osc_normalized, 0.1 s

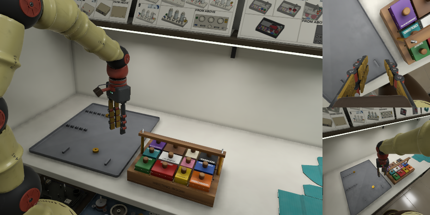R 461 162 1017, 0 -1 -100, -6 -100 1, 42. Base. Camera -55 -549 1545, 65 61 -45, 71 -70 6

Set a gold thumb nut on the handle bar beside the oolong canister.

[-0.044, 0.074, -0.061, -0.004, -0.003, 0.100, 0.36, 0.000, 0.000, 0.000]
